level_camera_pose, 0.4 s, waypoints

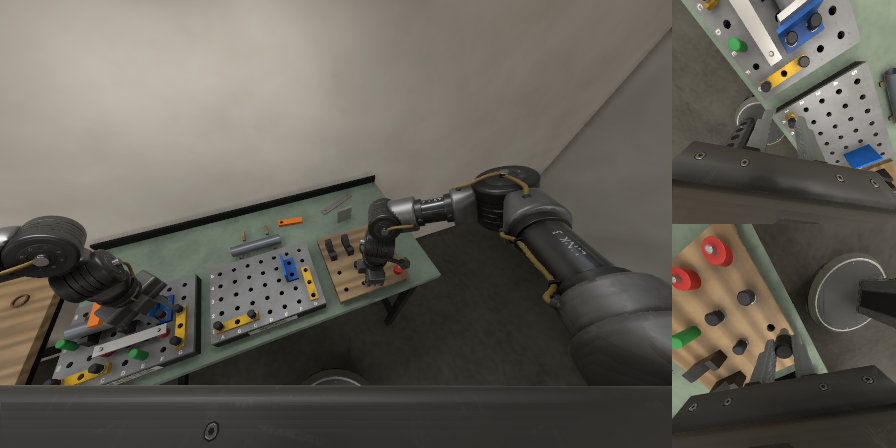R 108 687 320, -1 100 0, 7 0 -100, 22. L -449 585 184, 0 100 0, 43 0 90, 32. Base. Head 0 51. Camera 811, 0 78 63, 100 0 0
R527672330499600500507500400022 L388646296500600500543500590032 B500500500 E500500

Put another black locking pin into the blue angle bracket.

R528667324499600500483500401009 L388646296499600500543500590032 B499500500 E501500
